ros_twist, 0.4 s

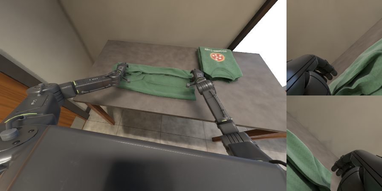R 650 -269 38, 50 0 -87, 87 0 50, 50, tips 13 8 105, 18 71 105, 3 70 106, -10 71 102, -23 73 92. L 624 222 48, 51 0 -86, -86 1 -51, 50, tips 13 -8 104, 18 -71 106, 4 -71 105, -11 -71 102, -23 -73 92. Base. Camera 120 11 585, 50 8 -86, 16 -99 0

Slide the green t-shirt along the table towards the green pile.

right_twist: {linear: {x: -0.031, y: 0.000, z: -0.004}, angular: {x: 0.00, y: 0.37, z: 0.02}}
right_gripper: {position: 0.050}
right_thumb: {thumb_x: 0.000, thumb_y: 0.000, thumb_z: 0.000}
right_index: {index_x: 0.000, index_y: 0.000, index_z: 0.000}
right_middle: {middle_x: 0.000, middle_y: 0.000, middle_z: 0.000}
right_ring: {ring_x: 0.000, ring_y: 0.000, ring_z: 0.000}
right_little: {little_x: 0.000, little_y: 0.000, little_z: 0.000}
left_twist: {linear: {x: -0.032, y: 0.001, z: 0.000}, angular: {x: 0.01, y: 0.33, z: 0.00}}
left_gripper: {position: 0.050}
left_thumb: {thumb_x: 0.000, thumb_y: 0.000, thumb_z: 0.000}
left_index: {index_x: 0.000, index_y: 0.000, index_z: 0.000}
left_middle: {middle_x: 0.000, middle_y: 0.000, middle_z: 0.000}
left_ring: {ring_x: 0.000, ring_y: 0.000, ring_z: 0.000}
left_little: {little_x: 0.000, little_y: 0.000, little_z: 0.000}
cmd_vel: {linear: {x: 0.000, y: 0.000}, angular: {z: 0.000}}
